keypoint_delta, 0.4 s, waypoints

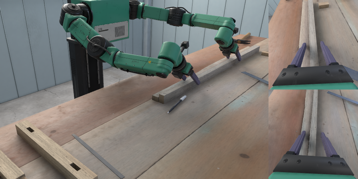R 242 402 969, 51 67 54, 72 0 -69, 56. L 541 401 1286, 53 63 57, 73 0 -69, 52. Camera 439, 0 42 91, 100 -1 0

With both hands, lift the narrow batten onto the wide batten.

R500500500530499471469499531 L500501499462499536537500466
